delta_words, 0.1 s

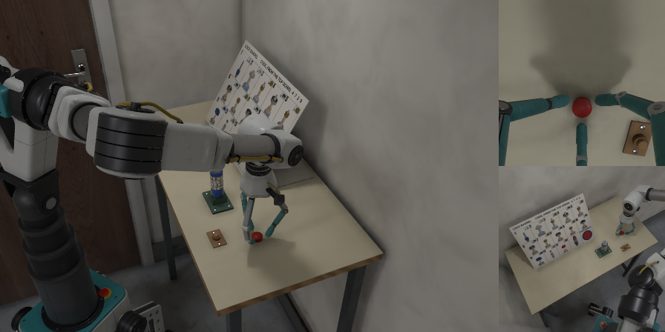R 23 855 833, 0 100 0, -100 0 -5, 39, tips 0 -26 199, 23 13 199, -22 13 199. Base. Camera 875, 0 61 79, 100 0 0

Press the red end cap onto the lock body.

R down 5 open 1t500500500i500500500m500500500 B500500500
